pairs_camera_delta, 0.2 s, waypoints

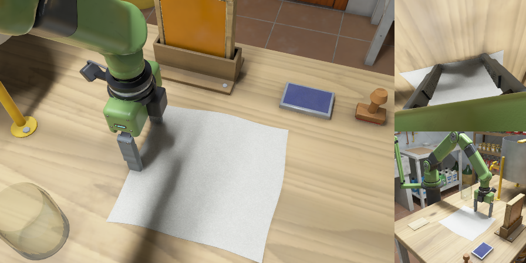R -88 15 663, 4 59 81, 27 -79 56, 92. Camera 1414, -3 -59 -81

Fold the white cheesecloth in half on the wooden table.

position x=+0 y=+3 z=+4 grip=-10
